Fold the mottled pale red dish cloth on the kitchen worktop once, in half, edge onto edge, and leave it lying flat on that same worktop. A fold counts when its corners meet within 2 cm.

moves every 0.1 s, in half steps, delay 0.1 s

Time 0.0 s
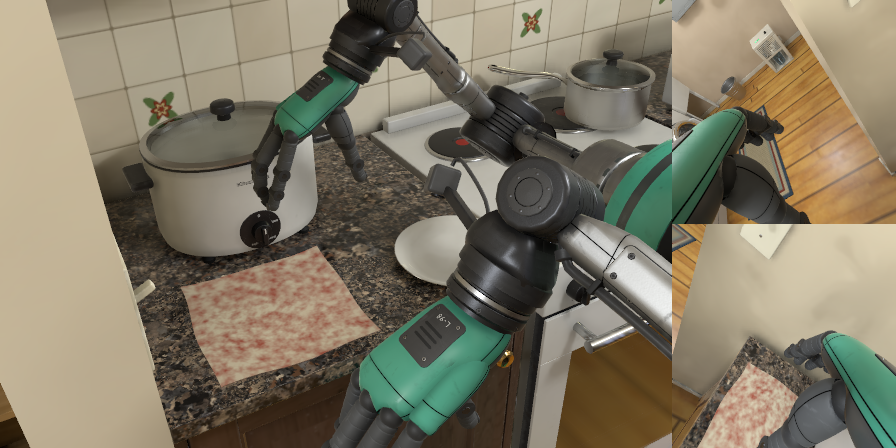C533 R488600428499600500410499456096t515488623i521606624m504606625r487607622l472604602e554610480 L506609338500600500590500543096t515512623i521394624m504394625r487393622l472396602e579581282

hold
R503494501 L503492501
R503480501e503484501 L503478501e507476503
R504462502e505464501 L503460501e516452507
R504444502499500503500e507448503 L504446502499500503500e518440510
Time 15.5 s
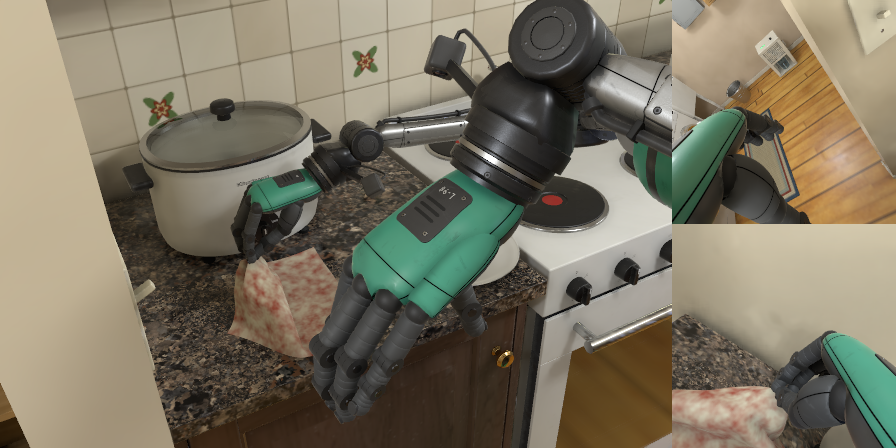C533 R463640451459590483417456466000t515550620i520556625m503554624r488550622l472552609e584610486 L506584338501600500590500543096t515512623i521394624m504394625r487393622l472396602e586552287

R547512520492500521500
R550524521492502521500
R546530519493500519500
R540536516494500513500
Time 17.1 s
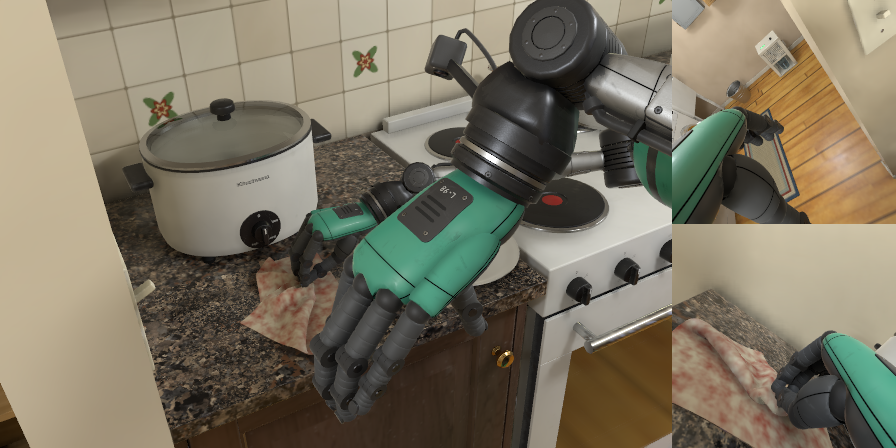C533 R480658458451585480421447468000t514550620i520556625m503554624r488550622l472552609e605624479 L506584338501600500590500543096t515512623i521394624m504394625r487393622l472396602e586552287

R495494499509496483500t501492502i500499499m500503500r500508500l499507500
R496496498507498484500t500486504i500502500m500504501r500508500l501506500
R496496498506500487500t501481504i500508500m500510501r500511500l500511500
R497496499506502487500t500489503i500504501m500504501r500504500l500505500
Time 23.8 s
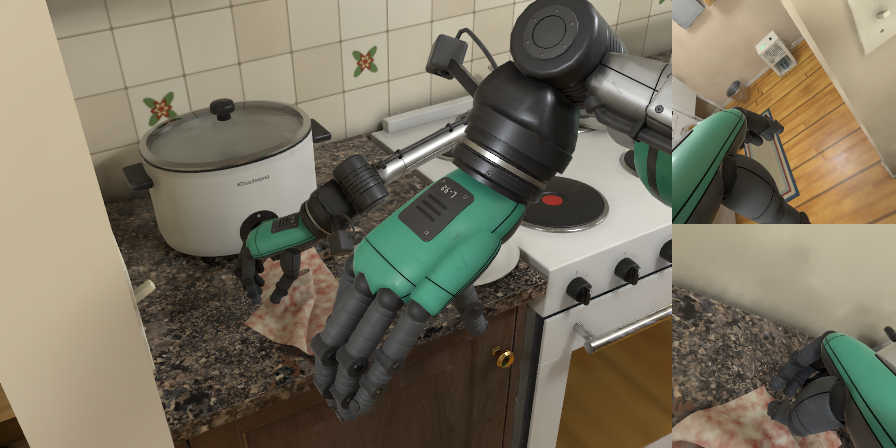C533 R465651441481598501402481505017t515530625i521561626m504562625r488562622l471566610e571600485 L506584338501600499590500543096t515512623i521394624m504394625r487393622l472396602e586552287

R482508501499502482500r500507500l501506499
R484508500499502482500r500503500
R484506500499502482500
R487502501499502487500
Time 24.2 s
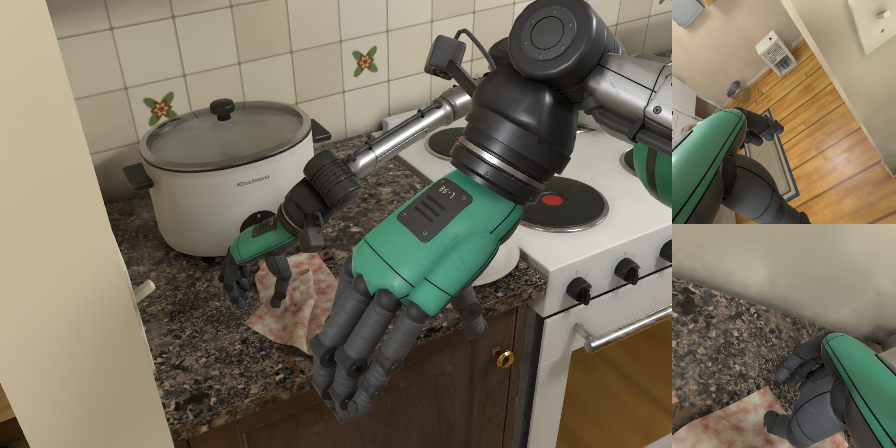C533 R461653441494600500400494507034t515523624i521571625m504571626r487572622l473573609e562591483 L506584338501600499590500543096t515512623i521394624m504394625r487393622l472396602e586552287

R494500501
hold
hold
hold
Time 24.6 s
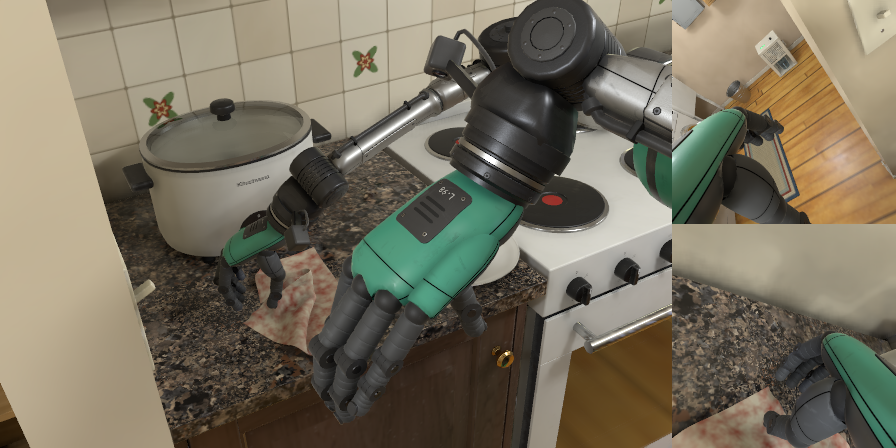C533 R460654441498600500400498507034t515522625i521571625m504571626r487572622l473574609e557585481 L506584338501600499590500543096t515512623i521394624m504394625r487393622l472396602e586552287

hold
R501504497
R502518496
R502530496502502499500
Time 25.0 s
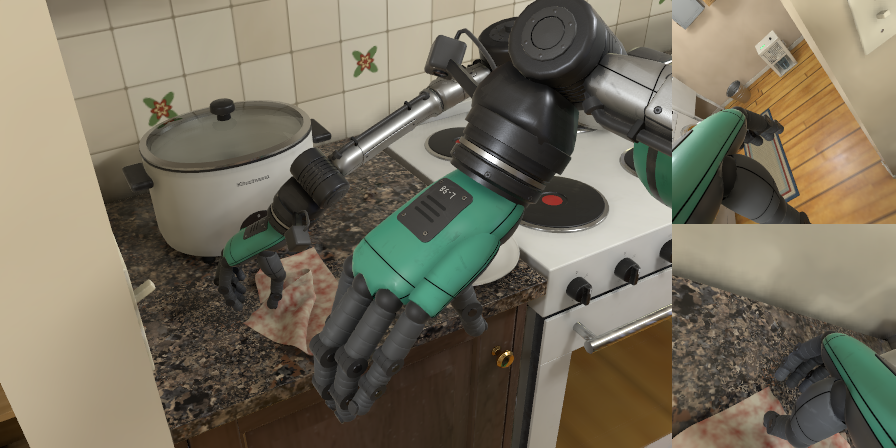C533 R460654441498600500400498508034t515522625i521571625m504571626r487572622l473574609e557585481 L506584338501600500590500543096t515512623i521394624m504394625r487393622l472396602e586552287

R503534498
R502530499
R500526500
R500516500
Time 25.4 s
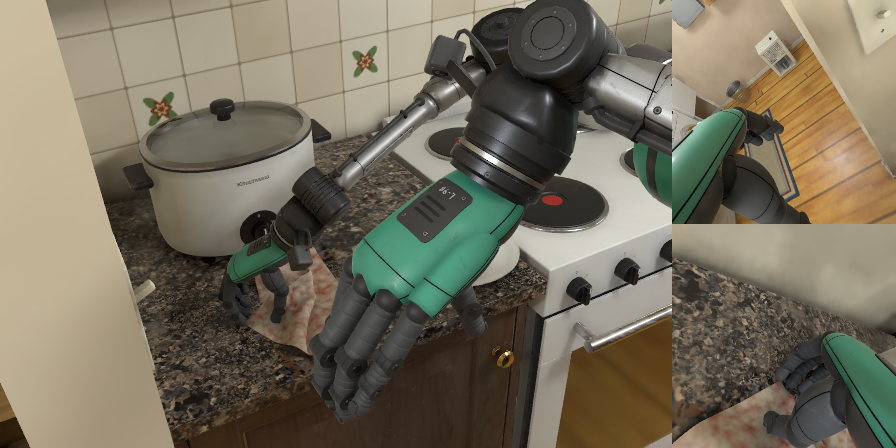C533 R461661440499600500400499509034t515522625i521571625m504571626r487572622l473574609e554582479 L506584338501600499590500543096t515512623i521394624m504394625r487393622l472396602e586552287

R500510500
hold
Rt502500500
R502508503t502501500m500499500r500497500l500497500
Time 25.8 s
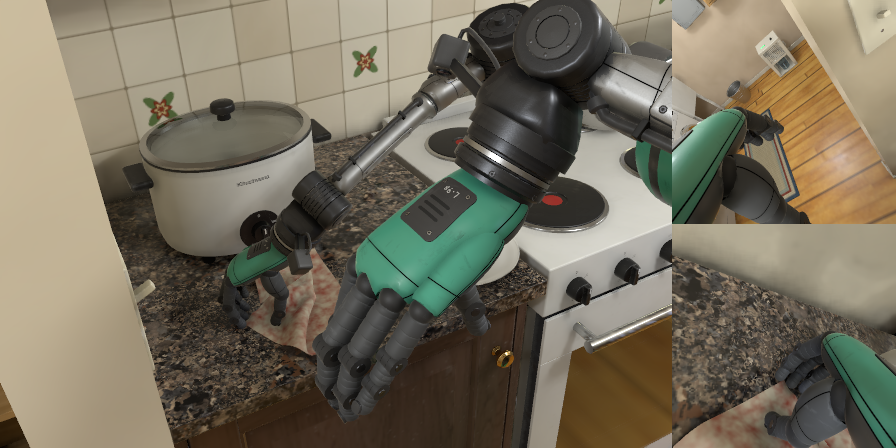C533 R461661440498600500400498508034t513522624i521571625m504571626r487572622l473574609e553580478 L507584338500600500590500543096t515512623i521394624m504394625r487393622l472396602e586552287

R504508502t502508499i500497500m500498500r500494500l500494500
R505508501t502515497i499493499m500496499
R508506502t503523494i499489498m500494498
R507506503t503524493i499488497m501493498r500498500l500498500
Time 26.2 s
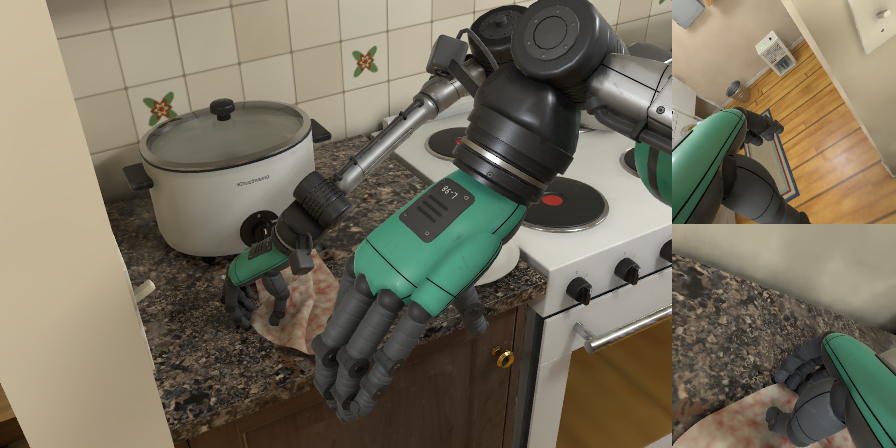C533 R461662440499600500400499508022t515531623i521567625m504569625r487566622l473568609e554581479 L507584338500600500590500543096t515512623i521394624m504394625r487393622l472396602e586552287

R507504500i500490497m501494498r500497500l500497500
R509504499i500493498m500495499r500496500l500496500
R509504499t501507498i500493499m500495500r500496500l500496500
R509506499500500500500i500493498r500497500l500497500
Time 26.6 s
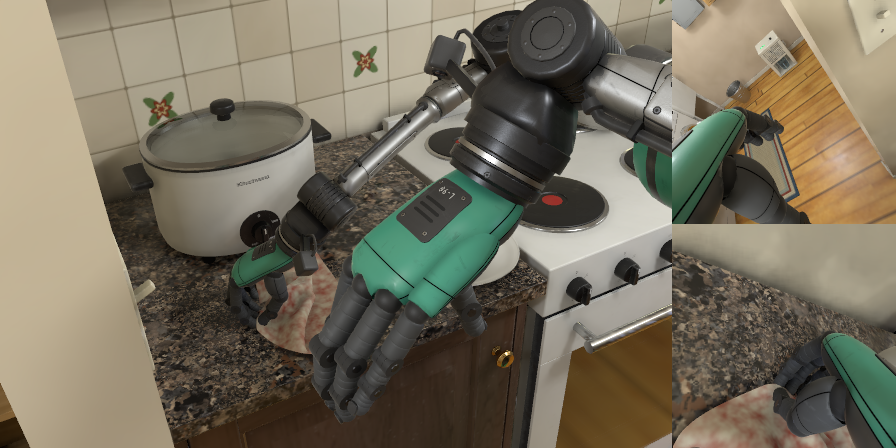C533 R462662440498600500400498508000t517546619i520560623m504561623r488563622l473565609e555583480 L506584338501600500590500543096t515512623i521394624m504394625r487393622l472396602e586552287

R509506499t501508498i500491498m500497500r500497500l500497500
R510508501t501509497i500490497m500497499r500496500l500496500
R510508501i500489497m500497499
R510508501t501509496i499488497m500497500r500497500l500497500
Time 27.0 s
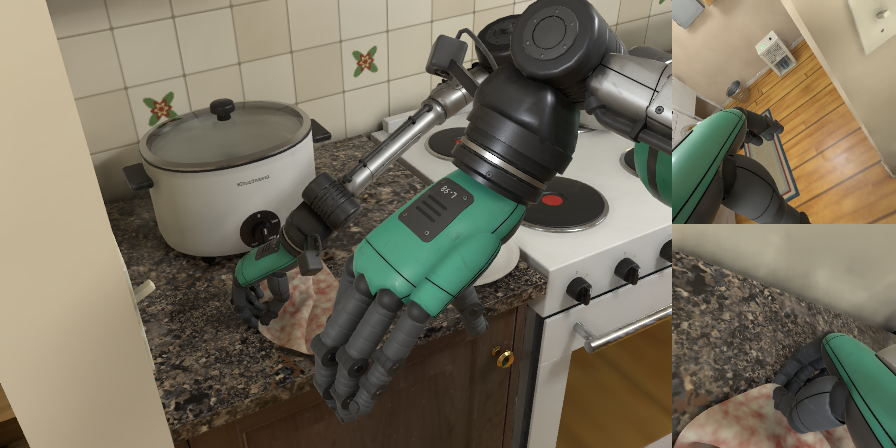C533 R463662440497600500400497509000t517548619i521561624m504558623r487559622l472561609e557584481 L506584338501600500590500543096t515512623i521394624m504394625r487393622l472396602e586552287

Rm500497500
Rt500510495i499487496r500498500l500498500
Rt501511495i500486496m500497499r500498500l500498500
Rm500497499
hold
Rt501512495i499486495m500496499r500499500l500499500
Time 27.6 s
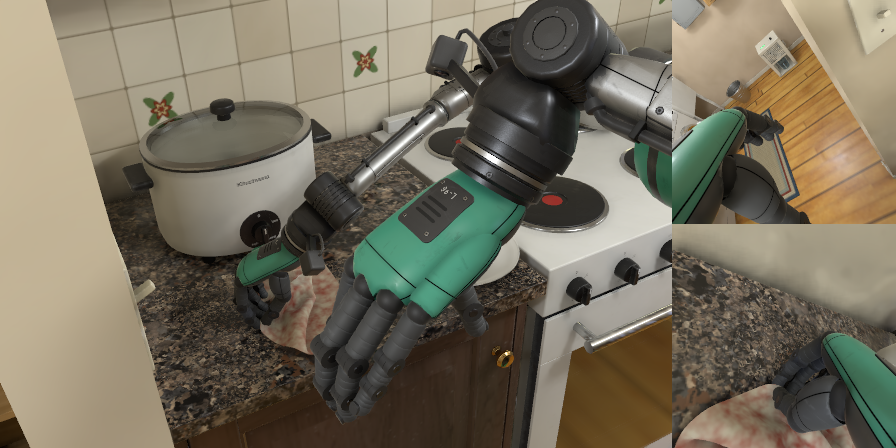C533 R464662440497600500400497509000t517548620i521561625m504556624r488555622l472557609e558586481 L506584338501600500590500543096t515512623i521394624m504394625r487393622l472396602e586552287

Ri499485495r500498500
Rl500499500
Rt501513494m501496498l500499500
R505510501l500498500
R500500500500500500500i499484494r500499500
R503496501501500502500
R507488500501500506500
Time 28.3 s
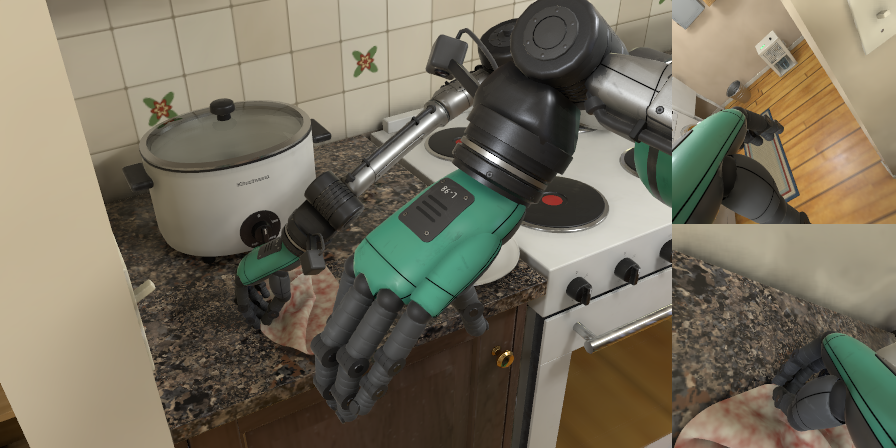C533 R464661440497600500400497509000t517548620i521561626m504555624r488553622l472554609e558586482 L506584338501600500590500543096t515512623i521394624m504394625r487393622l472396602e586552287

R512472497502500515500
R517458494502500522500
R522454494502502527500
R529460494503504528500
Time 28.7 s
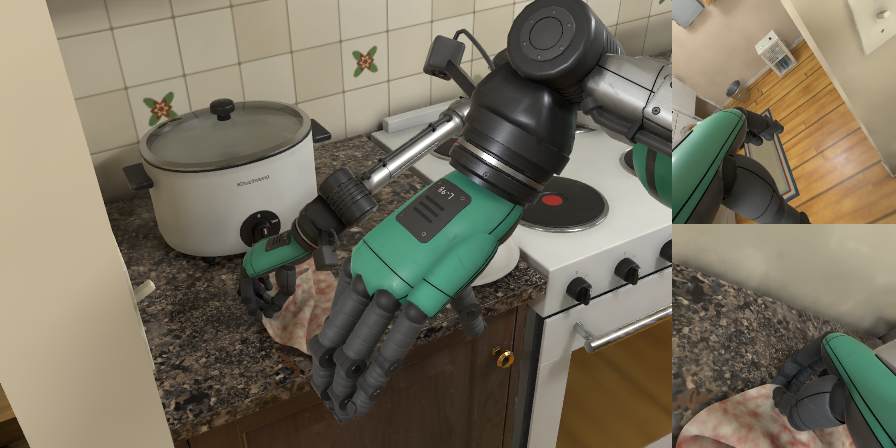C533 R465657440487599501401487509000t517548620i521560626m505555624r488552622l472554609e566596484 L506584338501600500590500543096t515512623i521394624m504394625r487393622l472396602e586552287

R536468494503504528500m500495498
R543474493503506528500
R549484492503506528500e569546498
R553494491504506526500
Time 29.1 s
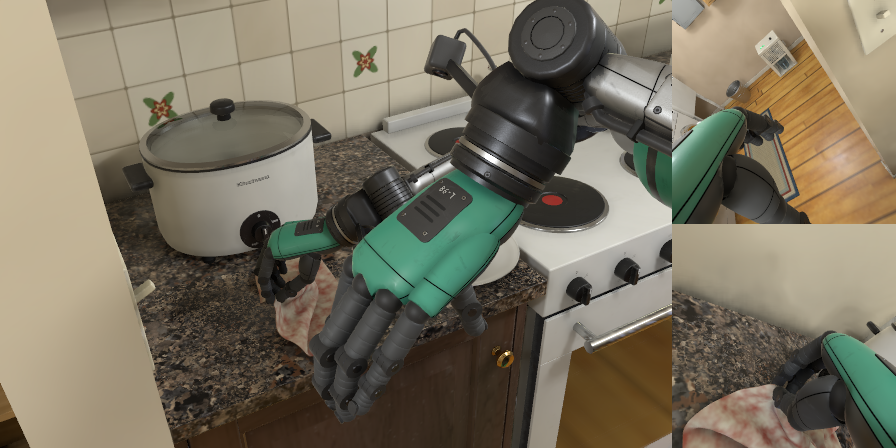C533 R472649439468595504406468512000t517548620i521560626m504555624r488552622l472554609e579608486 L506584338501600500590500543096t515512623i521394624m504394625r487393622l472396602e586552287

R555506490504506526500
R550512491505506523500
R540514490503506517500
R528512492502504511500
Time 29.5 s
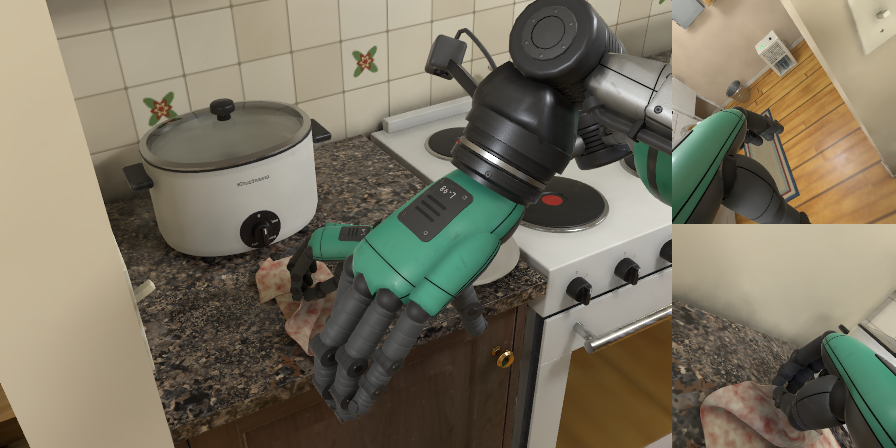C533 R481649438452587509414451515000t517548620i521561626m504555624r488552622l472554609e593617484 L506584338501600500590500543096t515512623i521394624m504394625r487393622l472396602e586552287

R513508494
R503504498499500503500
hold
hold
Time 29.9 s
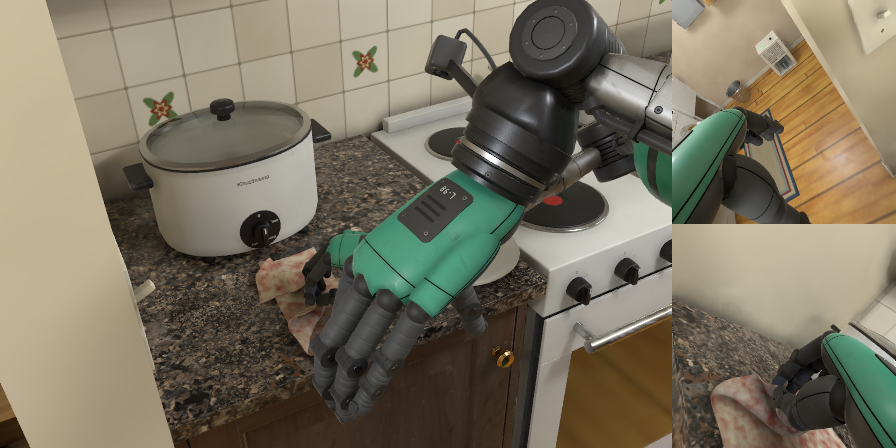C533 R485650437447584511417446516000t517548620i521561626m504555624r488552622l472554609e598621482 L506584338501600500590500543096t515512623i521394624m504394625r487393622l472396602e586552287

hold
hold
R501500502e496492505
Re499492505
hold
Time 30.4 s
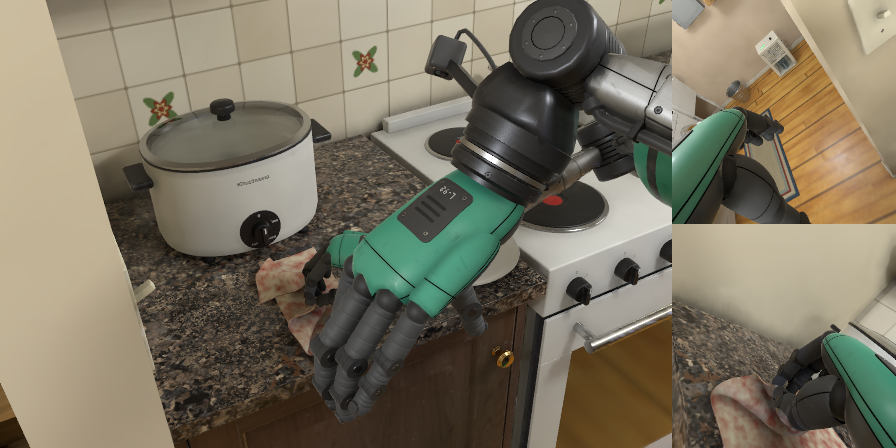C533 R485651437447584511417446516000t517548620i521561626m504555624r488552622l472554609e598620482 L506584338501600500590500543096t515512623i521394624m504394625r487393622l472396602e586552287

R500498500
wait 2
R499494498
R499488494
R495478489500498500500
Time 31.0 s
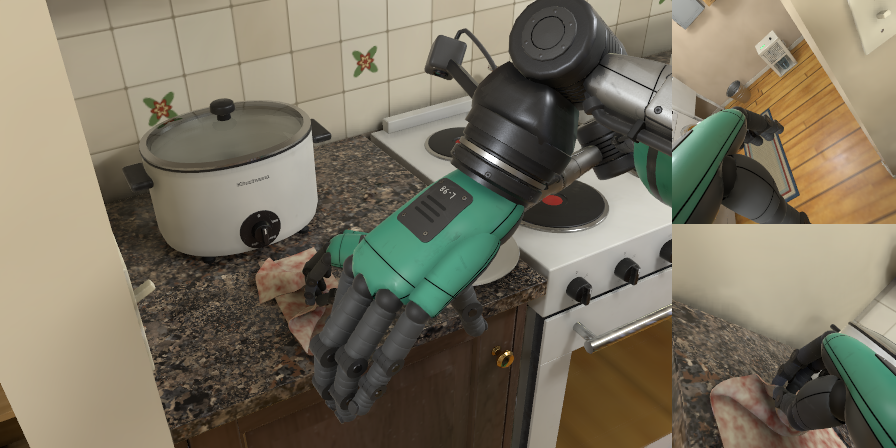C533 R485650437447584511417446516000t517548620i521561626m504555624r488552622l472554609e598620482 L506584338501600500590500543096t515512623i521394624m504394625r487393622l472396602e586552287

R490470483
R483468480500496500500
R479472477
R473478479500496500500
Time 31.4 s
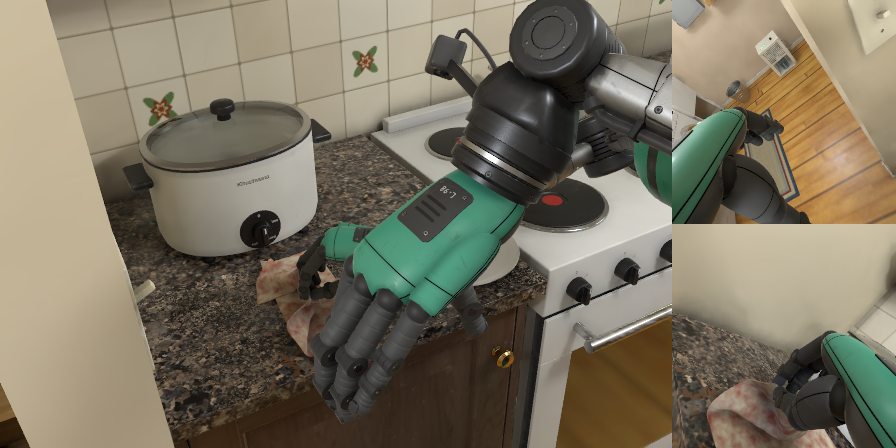C533 R483645434447584510417446515000t517548620i521561626m504555624r488552622l472554609e594619483 L506584338501600499590500543096t515512623i521394624m504394625r487393622l472396602e586552287

R470484478501496497500e448484503
R471488480e451482504
R477494486499498498500
R485496490499498498500
